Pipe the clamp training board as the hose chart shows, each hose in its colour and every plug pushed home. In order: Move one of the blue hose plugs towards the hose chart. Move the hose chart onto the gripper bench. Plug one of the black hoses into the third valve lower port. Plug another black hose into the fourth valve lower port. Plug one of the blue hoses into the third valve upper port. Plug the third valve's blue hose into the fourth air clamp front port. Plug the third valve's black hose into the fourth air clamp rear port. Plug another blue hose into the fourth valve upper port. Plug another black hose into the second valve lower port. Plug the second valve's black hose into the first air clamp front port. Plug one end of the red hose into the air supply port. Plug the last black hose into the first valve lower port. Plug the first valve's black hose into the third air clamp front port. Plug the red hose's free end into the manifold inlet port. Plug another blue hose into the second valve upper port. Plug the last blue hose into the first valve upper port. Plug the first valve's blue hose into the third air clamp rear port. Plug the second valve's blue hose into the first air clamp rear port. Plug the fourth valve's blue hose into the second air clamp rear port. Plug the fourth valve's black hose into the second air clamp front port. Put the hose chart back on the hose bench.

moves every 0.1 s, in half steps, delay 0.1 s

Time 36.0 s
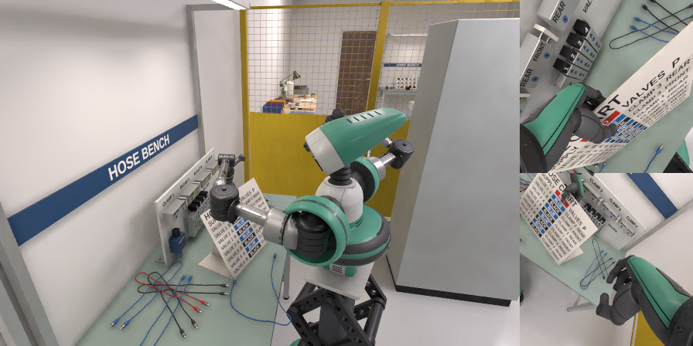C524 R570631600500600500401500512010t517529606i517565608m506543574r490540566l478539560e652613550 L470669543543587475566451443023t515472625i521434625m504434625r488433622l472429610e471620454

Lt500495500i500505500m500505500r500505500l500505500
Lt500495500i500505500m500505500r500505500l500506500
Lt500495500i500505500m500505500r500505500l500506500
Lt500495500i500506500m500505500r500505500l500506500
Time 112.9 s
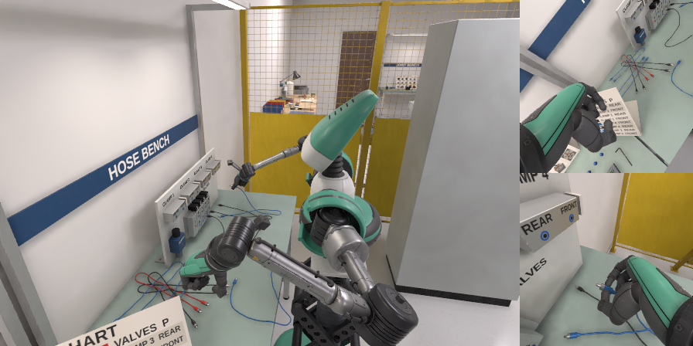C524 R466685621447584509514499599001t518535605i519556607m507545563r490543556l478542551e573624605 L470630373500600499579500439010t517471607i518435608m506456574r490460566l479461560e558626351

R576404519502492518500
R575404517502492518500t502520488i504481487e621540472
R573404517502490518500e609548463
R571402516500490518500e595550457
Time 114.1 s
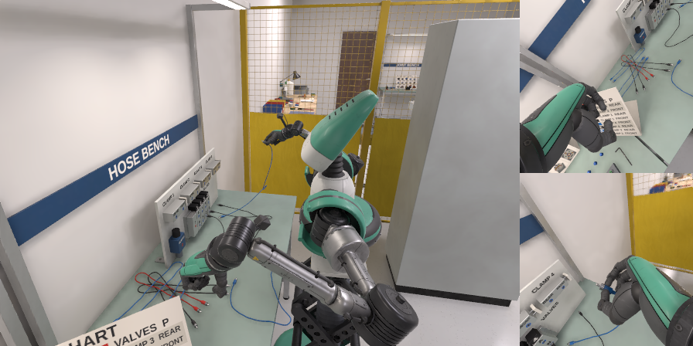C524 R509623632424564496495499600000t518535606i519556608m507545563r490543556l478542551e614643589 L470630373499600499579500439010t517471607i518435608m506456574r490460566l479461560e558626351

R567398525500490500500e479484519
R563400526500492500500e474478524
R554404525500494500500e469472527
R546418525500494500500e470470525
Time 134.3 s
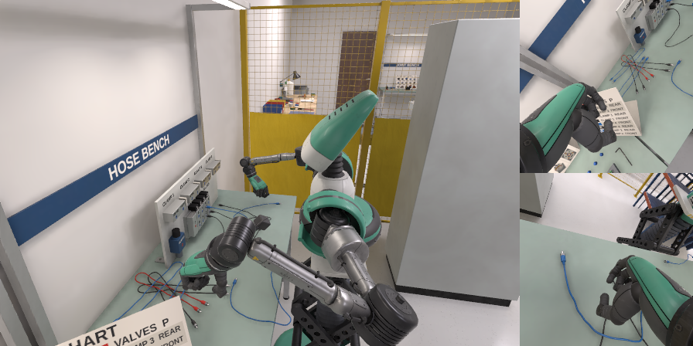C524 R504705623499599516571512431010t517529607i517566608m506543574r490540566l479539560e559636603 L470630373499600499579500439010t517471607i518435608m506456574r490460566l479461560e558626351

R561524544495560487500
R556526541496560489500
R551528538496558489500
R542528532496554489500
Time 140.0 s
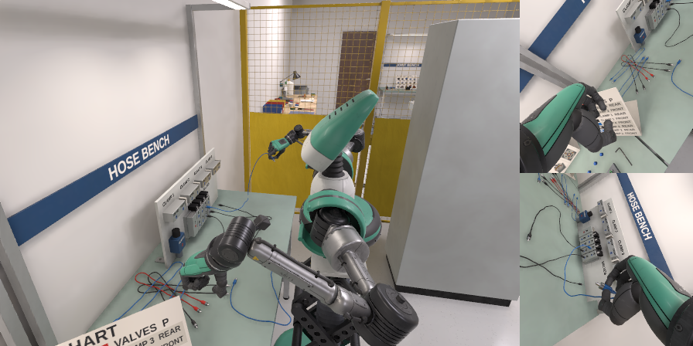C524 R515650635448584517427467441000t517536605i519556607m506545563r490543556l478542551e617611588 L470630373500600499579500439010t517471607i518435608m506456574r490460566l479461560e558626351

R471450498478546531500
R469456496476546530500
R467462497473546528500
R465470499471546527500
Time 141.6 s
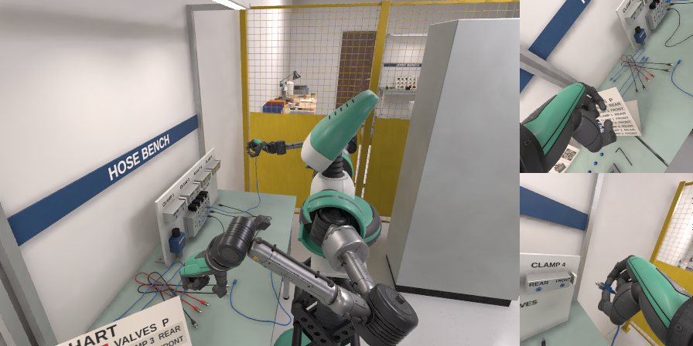C524 R481646635436572526473447581000t518536605i519556607m506545563r490543556l478542551e604616597 L470630373499600499579500439010t517471607i518435608m506456574r490460566l479461560e558626351

R442546506457542501500
R440552509457542499500
R440554509458542497500
R439554509458540493500
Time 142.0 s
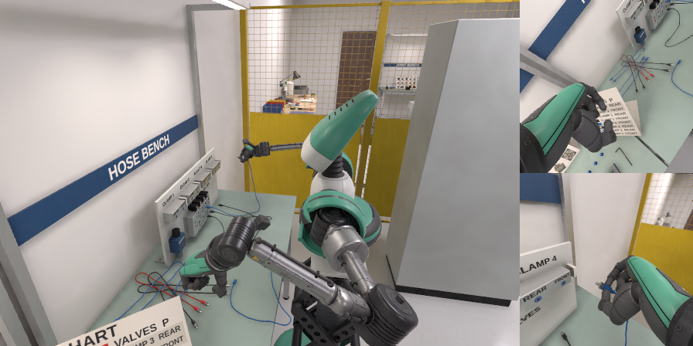C524 R470657637443579520500475597000t518536605i519556607m506545563r490543556l478542551e583623604 L470630373499600499579500439010t517471607i518435608m506456574r490460566l479461560e558626351

R439552509459540490500
R437550509463536489500
R433548512471528490500
R437540511482518492500
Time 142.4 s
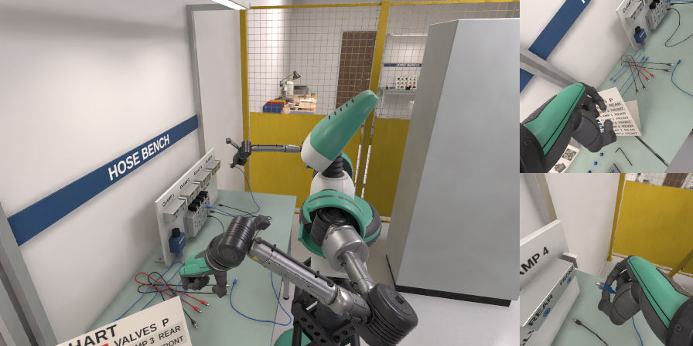C524 R457667638452587511524501597000t518536605i519556607m506545563r490543556l478542551e560630604 L470630373499600499579500439010t517471607i518435608m506456574r490460566l479461560e558626351

R447530509493508495500
R466514505
R486504503
Rt503515492i504484489
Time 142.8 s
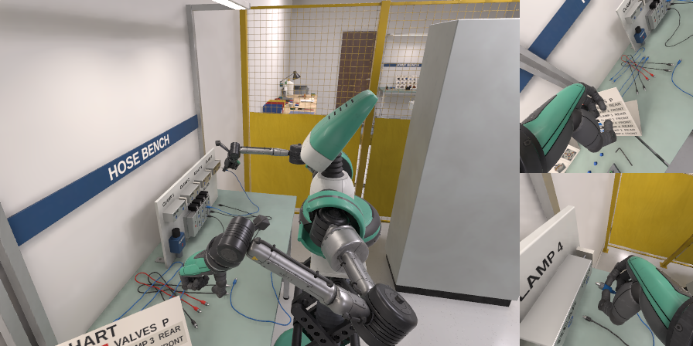C524 R449672639455589510527504596000t518536605i519556607m506545563r490543556l478542551e550633601 L469630373500600499579500439010t517471607i518435608m506456574r490460566l479461560e558626351

Rt502511495i503488492m500501499l500501499
Rt502506498i502492495r499500499
hold
Rt501507497
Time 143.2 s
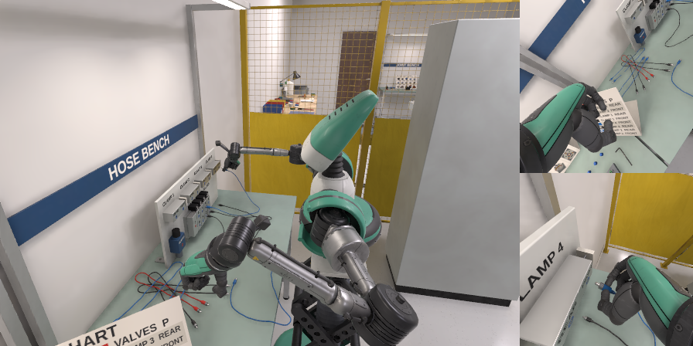C524 R449672639454588510527503596001t519535606i519556608m506546562r490543555l478543550e550633601 L470630373499600499579500439010t517471607i518435608m506456574r490460566l479461560e558626351

Rl500499501
hold
hold
hold
hold
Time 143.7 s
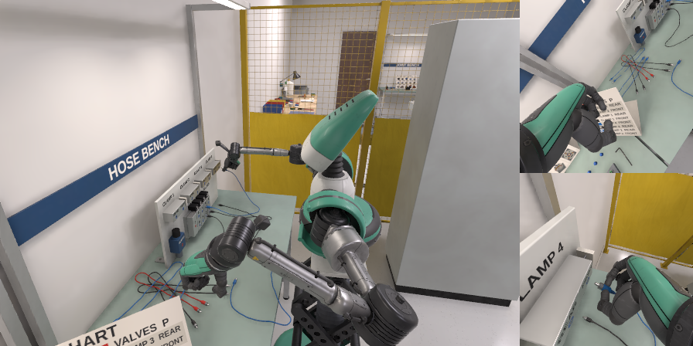C524 R449672639454588510527503596001t519535606i520556607m506546562r489543555l477542551e550633601 L470630373499600499579500439010t517471607i518435608m506456574r490460566l479461560e558626351

R494496501499500494500
R490494502497502486500
R486492503497502484500
R488492502497500484500
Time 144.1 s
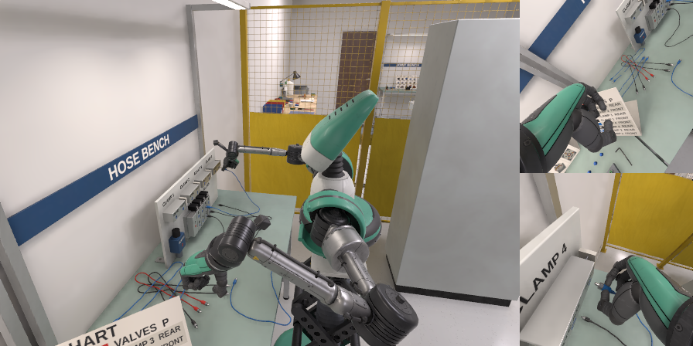C524 R448671640461592509528503596001t519535606i520556607m506546562r489543555l477542551e545633599 L470630373499600499579500439010t517471607i518435608m506456574r490460566l479461560e558626351

R492494502498500490500
R494498499
R496498501
R494496501
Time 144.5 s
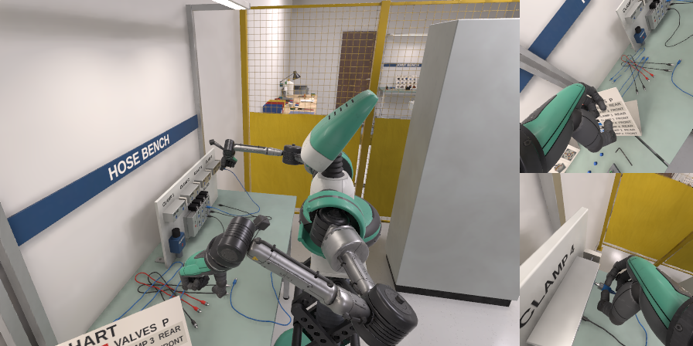C524 R447670640465593508528502596001t519535606i520556607m506546562r489543555l477542551e541632598 L470630373499600499579500439010t517471607i518435608m506456574r490460566l479461560e558626351

R495494503
R495490503
R495488503t502510495i501490494m500499501r500500501l501500500
R495490503t502512494i501489493
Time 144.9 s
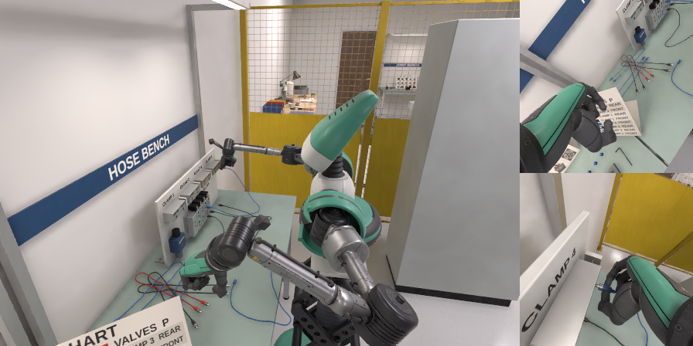C524 R446669641465593508528502596001t517535606i519556607m506545562r489543555l477542551e540632597 L470630373499600499579500439010t517471607i518435608m506456574r490460566l479461560e558626351

Rt503515492i502487491
Rt504516491i502485490
R498496498t504518489i501483488
Rt505519488i503483487
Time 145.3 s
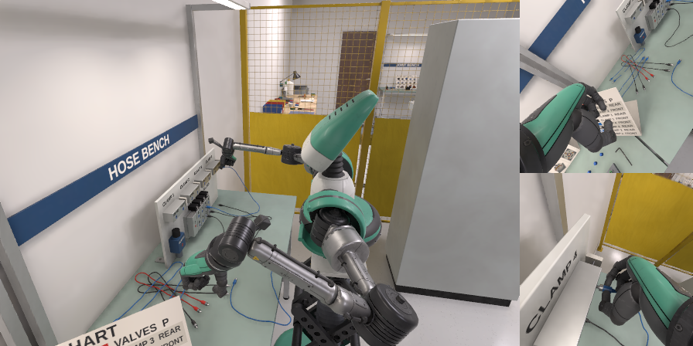C524 R446668640465593508528502596000t517535606i519556608m506545563r489543556l478542551e540632597 L470630373499600499579500439010t517471607i518435608m506456574r490460566l479461560e558626351

hold
hold
R497498503
R491498504
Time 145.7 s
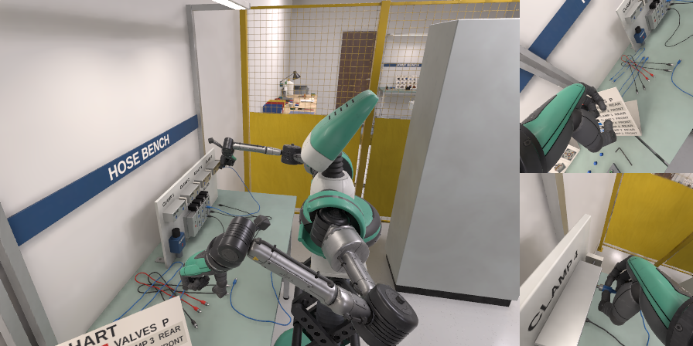C524 R446668640465593508528502596000t517535606i519556608m506545563r489543556l478542551e539632597 L470630373499600499579500439010t517471607i518435608m506456574r490460566l479461560e558626351

R487498507
R483500508
R479500507
R475500507
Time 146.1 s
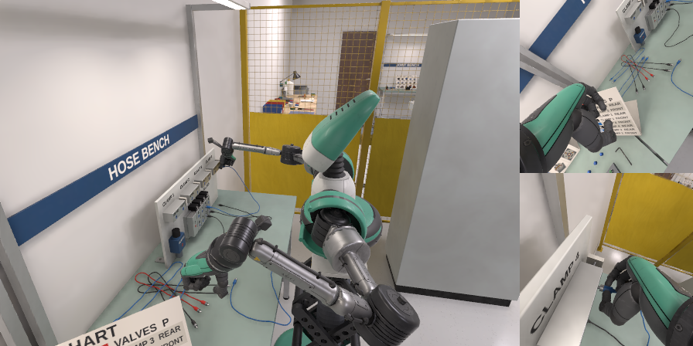C524 R445668641465593508528502596000t515535606i519556608m506545563r489543556l478542551e537632596 L470630373499600500579500439010t517471607i518435608m506456574r490460566l479461560e558626351

R475500507t505519488
hold
R484500503
R492500502
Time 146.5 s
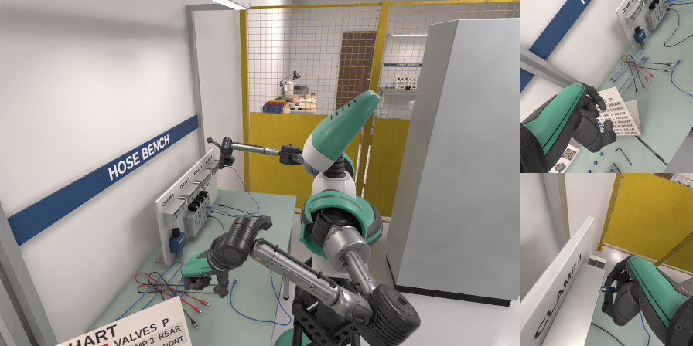C524 R444668641465593508528502596000t511536605i519556608m506545563r489543556l478542551e536632595 L470630373499600499579500439010t517471607i518435608m506456574r490460566l479461560e558626351

R498500500
R502498500
R504498499
hold
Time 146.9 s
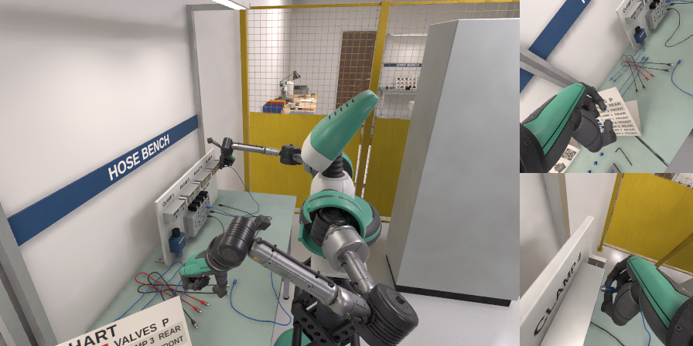C524 R444668641465593508528502596000t513536605i519556608m506545563r489543556l478542551e538632597 L470630373499600499580500439010t517471607i518435608m506456574r490460566l479461560e558626351

hold
R502498500
R512496499
R524496497
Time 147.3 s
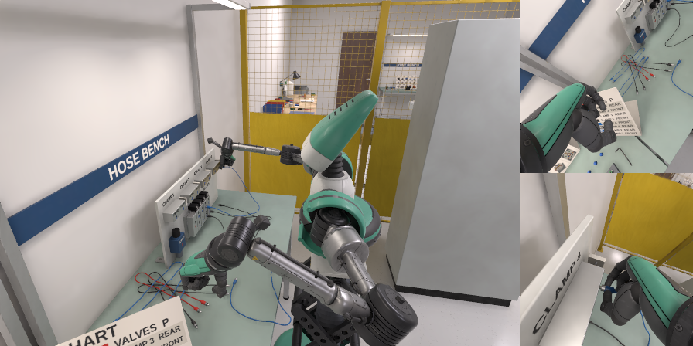C524 R445669641465593508528502596000t515536606i519556608m506545563r489543556l478542551e539632597 L469630373500600499579500439010t517471607i518435608m506456574r490460566l479461560e558626351

R536496495e536492517
R538496494
R523498495t503514492i503486491r500500499
Rt502510495i502490494m500501499r500501499l500501499
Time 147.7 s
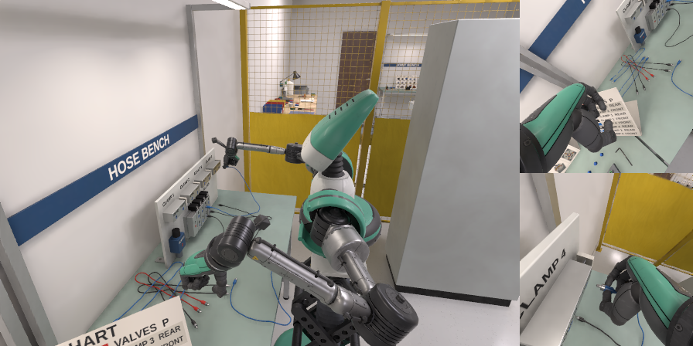C524 R451668640465593508528502596000t515536605i519556608m506545563r489543556l478542551e546631600 L470630373499600499579500439010t517471607i518435608m506456574r490460566l479461560e558626351

Rt502507496i502492495
Rt502507496
Rl501500500
hold
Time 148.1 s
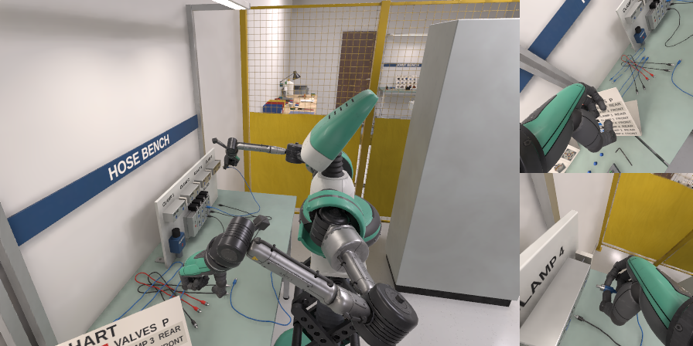C524 R451668640465593508528502596001t515535605i520556608m506546562r490544555l477543550e546631600 L469630373500600499579500439010t517471607i518435608m506456574r490460566l479461560e558626351

hold
R502498500
hold
hold
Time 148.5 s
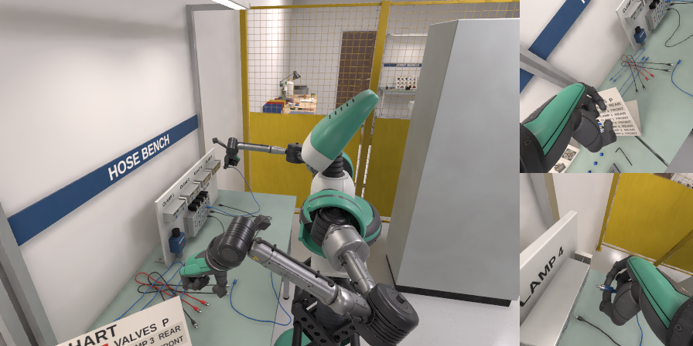C524 R451668640465593508528502596001t515535605i520556608m506546562r490544555l478543550e546631600 L470630373499600499579500439010t517471607i518435608m506456574r490460566l479461560e558626351

Rt500507496m500500501r500499500l500499501
hold
R498500500
R494502501
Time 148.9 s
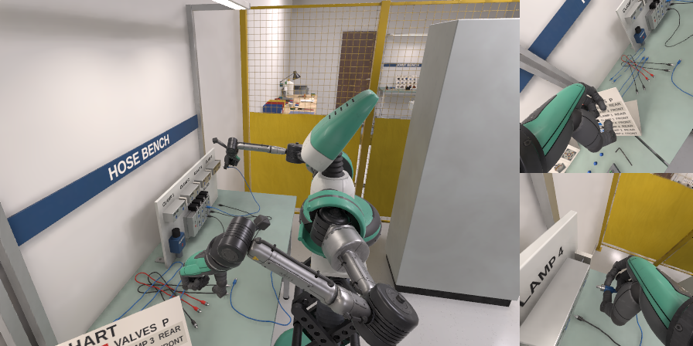C524 R451668640465593508528502596000t514536605i520556608m506546563r490543555l478542551e546631600 L470630373499600499579500439010t517471607i518435608m506456574r490460566l479461560e558626351

R490502502
R490504502
R490504500
R490506500
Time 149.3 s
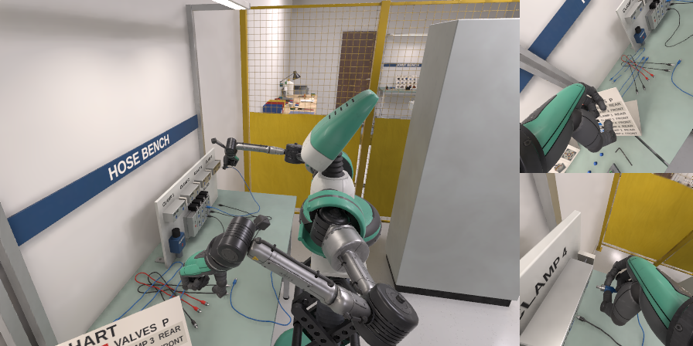C524 R449669640465593508528502596000t514536605i520556608m506546563r490543555l478542551e544631599 L469630373499600499579500439010t517471607i518435608m506456574r490460566l479461560e558626351

R490506500
R490504500500500498500
R490504500
R490500500
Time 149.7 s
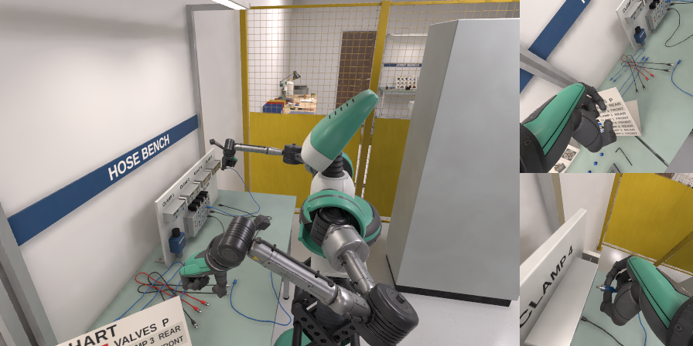C524 R447670640466594508528502596000t514536605i520556608m506546563r490543555l478542551e541632598 L470630373499600499579500439010t517471607i518435608m506456574r490460566l479461560e558626351

R492500502
R494498501
R494498501
R496494501
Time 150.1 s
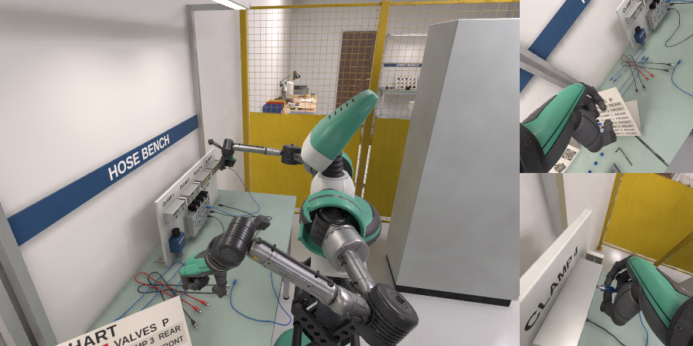C524 R446670640466594508528502596000t514536605i520556608m506546563r490543555l478542551e539632597 L470630373499600499579500439010t517471607i518435608m506456574r490460566l479461560e558626351

R494492499
R492492500t503509495i501490494
R491494498t503511494i501488493
Rt503513493i502486491
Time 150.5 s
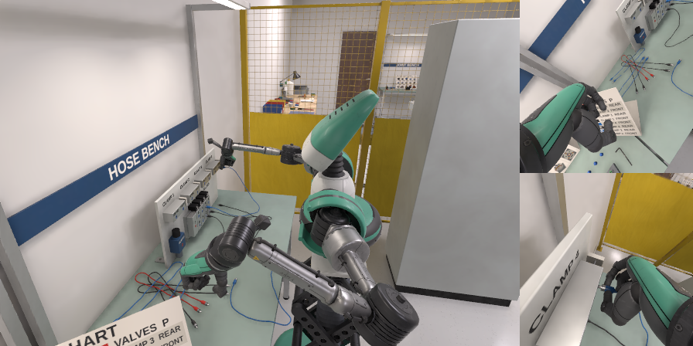C524 R445669641466594508528502596000t514536605i521557608m506546563r490543555l478542551e538632596 L470630373499600499579500439010t517471607i518435608m506456574r490460566l479461560e558626351

Rt503514492i501485490
Rt504516490i503483488
Rt504517490i504482487
hold
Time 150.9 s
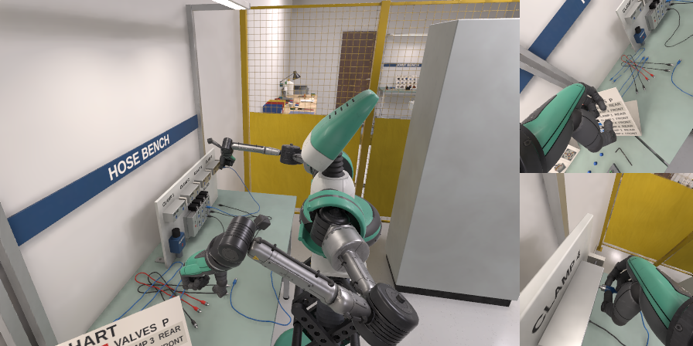C524 R445669641466594508528502596000t513536605i519557608m506546563r490543555l478542551e538632596 L470630373499600499579500439010t517471607i518435608m506456574r490460566l479461560e558626351

hold
hold
R491498498
R487498499
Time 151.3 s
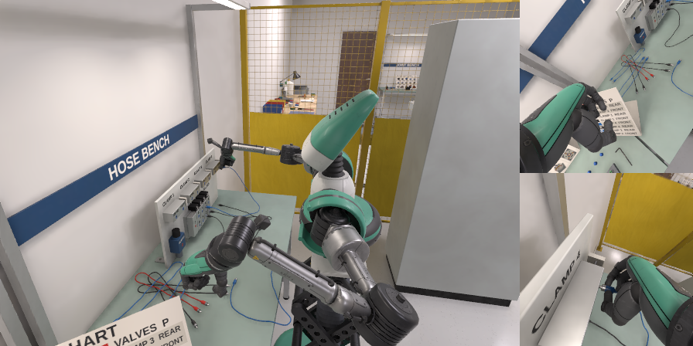C524 R445669641466594508528502596000t513536605i519557608m506546563r490543555l478542551e538632596 L470630373499600499579500439010t517471607i518435608m506456574r490460566l479461560e558626351

hold
hold
hold
hold
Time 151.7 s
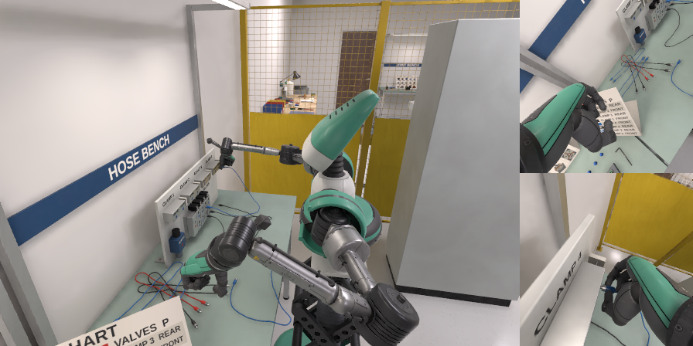C524 R444669641466594508528502596000t512536605i519557608m506546563r490543555l478542551e537631596 L470630373499600499579500439010t517471607i518435608m506456574r490460566l479461560e558626351

R487498499
R482498500
R478498501
R475498499500498502500
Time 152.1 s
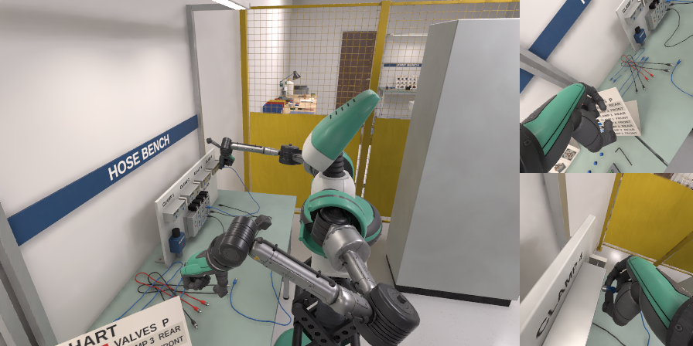C524 R444669641466594508529502596000t510537604i519557608m506546563r490543555l478542551e535631595 L470630373499600499579500439010t517471607i518435608m506456574r490460566l479461560e558626351

hold
Rt510516490
R487500497
R493498495
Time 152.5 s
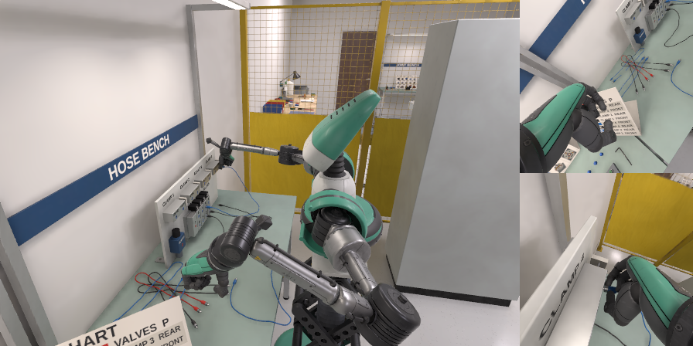C524 R443669641465593508529502596000t509537604i519557608m506546563r490543555l478542551e535632595 L470630373499600499579500439010t517471607i518435608m506456574r490460566l479461560e558626351

R497498495
R501498494
hold
hold
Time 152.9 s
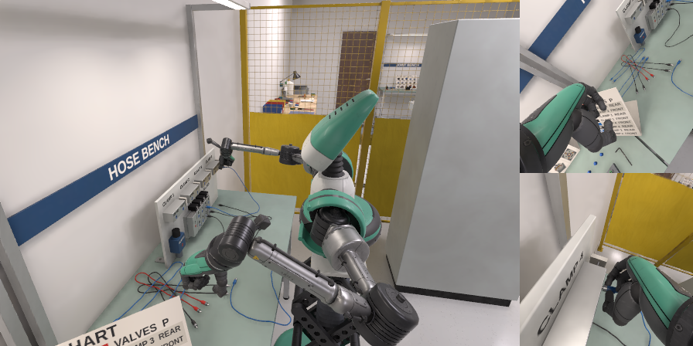C524 R444669641465593508528502596000t511537604i519557608m506546563r490543555l478542551e537632596 L470630373499600499579500439010t517471607i518435608m506456574r490460566l479461560e558626351

hold
R509496494
R521496492
R533498491
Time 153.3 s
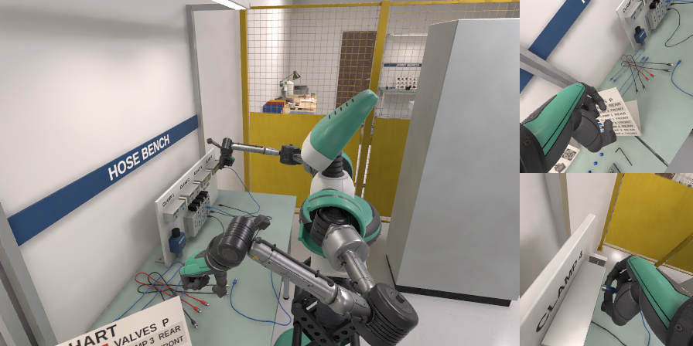C524 R445669640465593508528502596000t514536605i519557608m506546563r490543555l478542551e539632597 L469630373500600499579500439010t517471607i518435608m506456574r490460566l479461560e558626351

R535496493t504515491i503483488
R523498495t503511494i502487492m500500499r500501499l501501499
Rt502506497i501491495
R500502500i501492495
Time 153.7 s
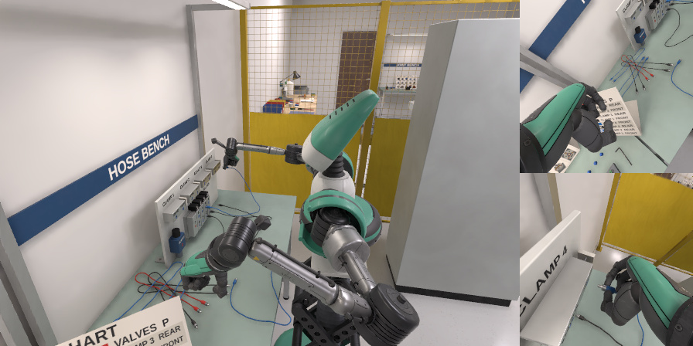C524 R450668639465593508528502596000t513536605i520556608m506546562r490544555l478542550e544632599 L470630373499600499579500439010t517471607i518435608m506456574r490460566l479461560e558626351

hold
Rr500500501l500499501
hold
hold
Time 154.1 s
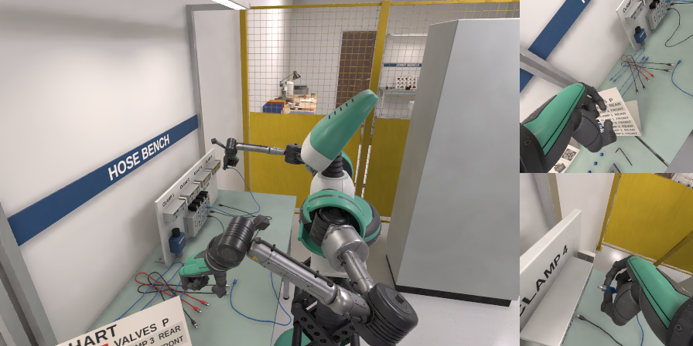C524 R450669639465593508528502596000t513536605i520556608m506546562r490544556l478542551e544632599 L469630373500600499579500439010t517471607i518435608m506456574r490460566l479461560e558626351

R502498500
R514492499498502498500
R534486497495506497500
R559494498493514495500
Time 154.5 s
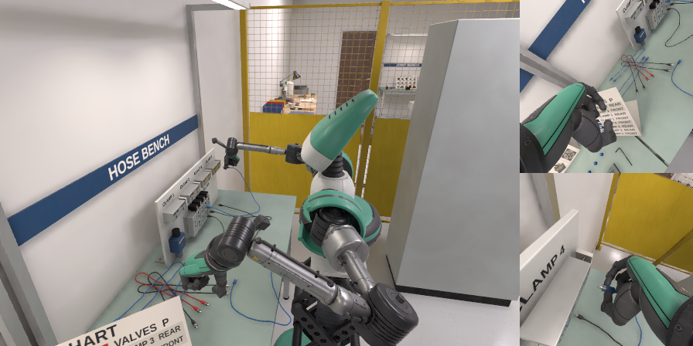C524 R452668639466594507529503596000t513536605i520556608m506546562r490544556l478542551e545632599 L469630373500600499579500439010t517471607i518435608m506456574r490460566l479461560e558626351

R580512499491520494500t502508496i500491495m500499501e553490517
R597538502488526492500t502510494i500490493
R605558504490526492500t503512493i501488492
R605576504492526491500t504514492i503485490
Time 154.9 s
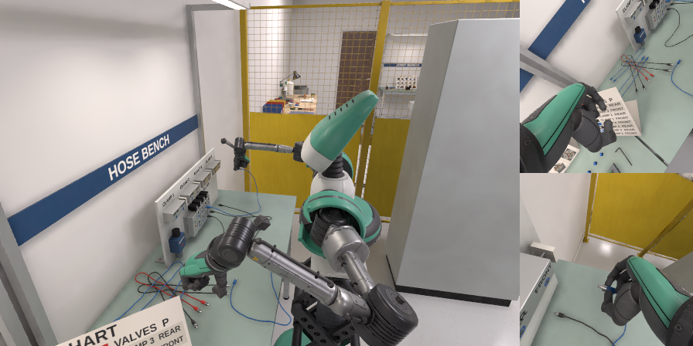C524 R471674639471596506545508589000t512536605i518557608m506545563r490544556l478542551e559630604 L470630373500600499579500439010t517471607i518435608m506456574r490460566l479461560e558626351

R601586503494524491500t504515491i504484489
R595590506496524491500t504517489i503482487
R592592509498522492500
R586598510500522492500t504515491i504484489
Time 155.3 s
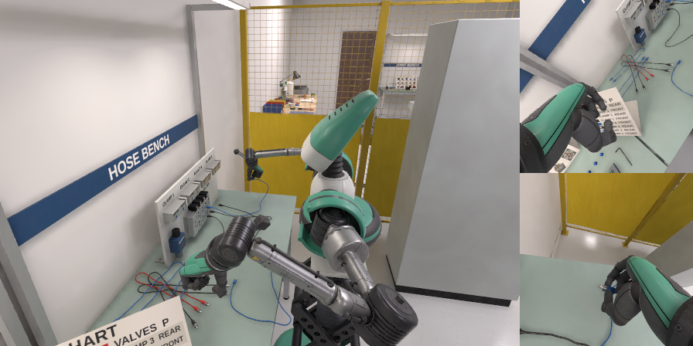C524 R491692640477597508559507580000t512536605i519556608m506545563r490544556l478542551e571630605 L470630373499600499579500439010t517471607i518435608m506456574r490460566l479461560e558626351

R578600512502522491500t504513492i503486490
R561594509504520491500t504514492i503485490
R546582507506518491500t504516491i504483488
R527566500505512493500t504517490i504482487
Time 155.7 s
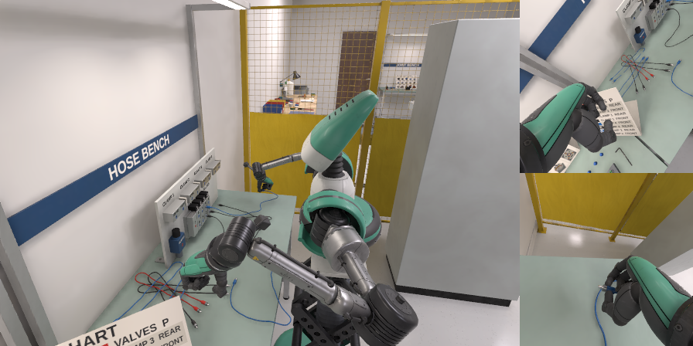C524 R505711642485598514570501571000t512536605i519556608m506545563r490544556l478542551e572633604 L470630373499600499579500439010t517471607i518435608m506456574r490460566l479461560e558626351

R513554501t503513492i503485490m500501499
R494552509500502500500t503508495i502489493r500500499l500501499
R481556518t503506497i501492495
R484546514t503507496i501491494l501500500e466520495
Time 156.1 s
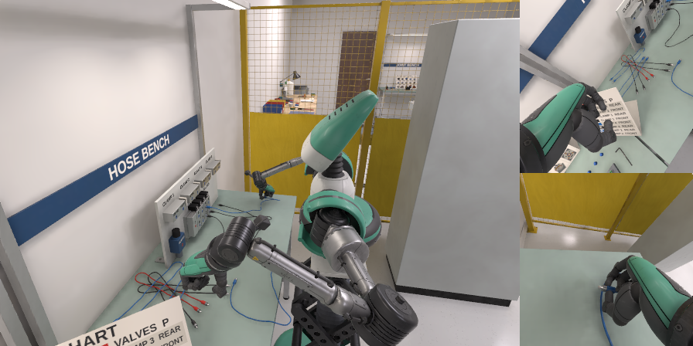C524 R505723644486598515572500569000t511536605i518556608m506546562r490544555l477542550e567638603 L470630373499600499579500439010t517471607i518435608m506456574r490460566l479461560e558626351

R493526506t503509495i502489493
R498508500t503511494i503487492m500500501
Rt502507496i502491495
Rt501502499i501497499m500499500
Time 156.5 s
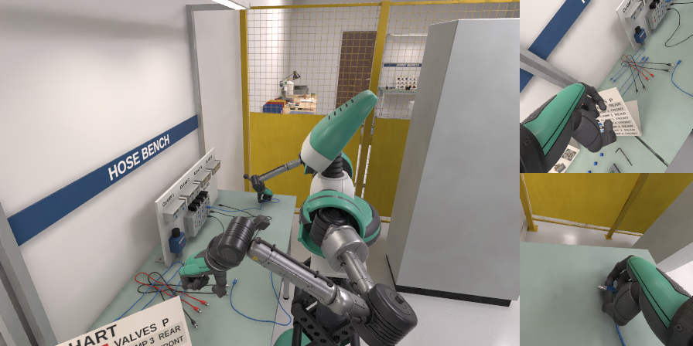C524 R504727645486598515572500569000t511536605i519556608m506546562r490544555l478542550e565639603 L470630373499600499579500439010t517471607i518435608m506456574r490460566l479461560e558626351

Rt500499500i500501500m500500499
Rt500498500
Rt500498500i499502499
Rt500497500i499502499
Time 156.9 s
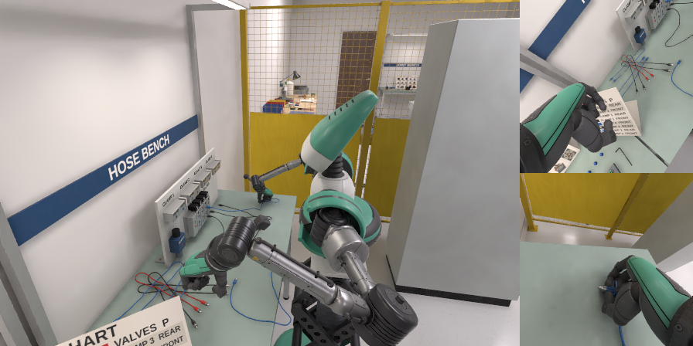C524 R504727645486598515572500569002t511534605i518558608m506546562r490544555l478542550e565639603 L470630373499600499579500439010t517471607i518435608m506456574r490460566l479461560e558626351

Rt501494502i499507500m500499502r500499501l500499501
Rt503494501m500499506r500496503l501497503
R500500500t505497501m500500507r500498504l500499504
Rm500500506r500499507l500499503
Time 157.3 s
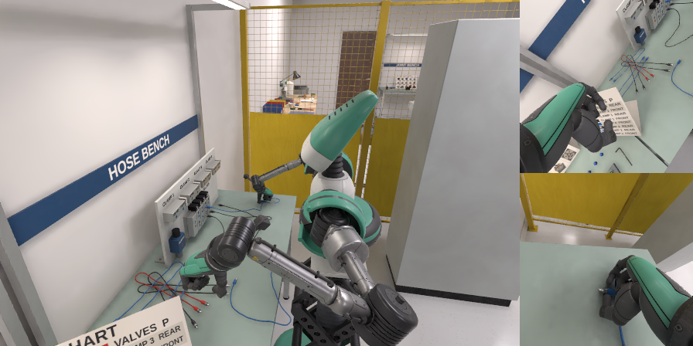C524 R504727645486598515572500569011t514528606i517565608m506545567r490541558l478540553e565639603 L470630373499600499579500439010t517471607i518435608m506456574r490460566l479461560e558626351

R500498500t503501500m500500506r500500506l500500506
R500486500m500499505
R502472500m500500502r500500502l501500504
R510458490t501500500m500500502r500500502
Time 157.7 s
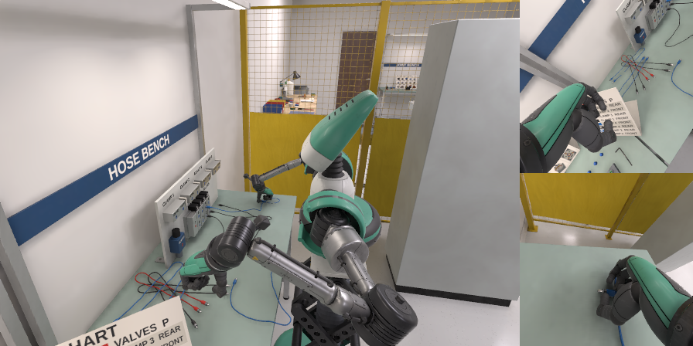C524 R504724645486598515572500569011t517529606i517565608m506544573r490541564l478539559e566638603 L470630373500600499579500439010t517471607i518435608m506456574r490460566l479461560e558626351

R518454480
R515468483
R507488492
hold
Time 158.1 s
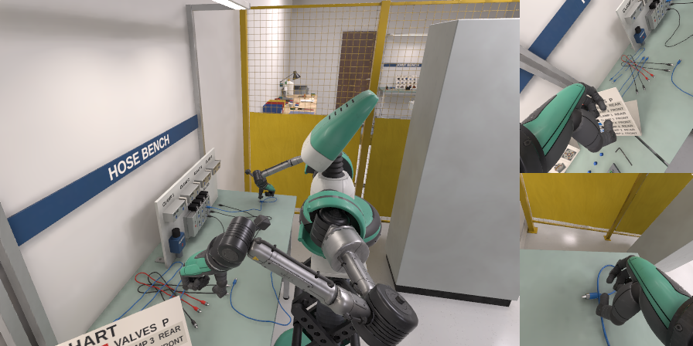C524 R507718642486598515572500569011t517529606i517565608m506544574r490541566l479539559e571634604 L470630373499600499579500439010t517471607i518435608m506456574r490460566l479461560e558626351

hold
hold
hold
R500502500
